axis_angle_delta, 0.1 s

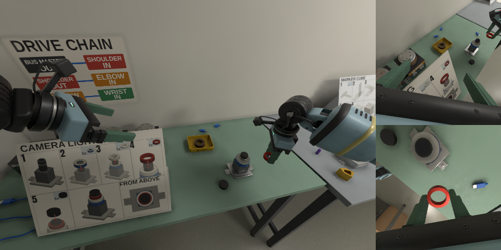R 507 -337 130, 0 -1 -100, 93 -36 0, 43. L 456 167 335, 59 -51 -63, -73 -67 -14, 110. Base. Camera 163 -3 547, 80 -3 -60, -4 -100 0

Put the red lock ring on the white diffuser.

right position: 0.8 2.1 1.5; rotation: 0.06 0.05 1.00 9.0; gripper: 3.2
left position: 0.0 0.0 0.0
